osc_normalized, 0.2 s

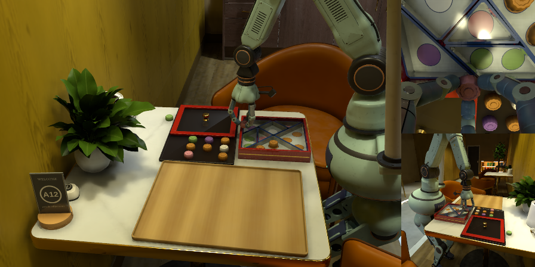R 343 -57 821, 1 0 -100, 34 94 0, 26, tips 0 -20 146, 18 11 147, -19 11 147. Base. Camera 93 1235 1538, 26 -82 -50, -96 -29 -2

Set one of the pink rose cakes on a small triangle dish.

[-0.252, 0.008, 0.000, 0.000, 0.000, 0.000, 0.85, 0.000, 0.000, 0.000, 0.000, 0.000, 0.000, 0.000, 0.000, 0.000, 0.000, 0.000, 0.000]
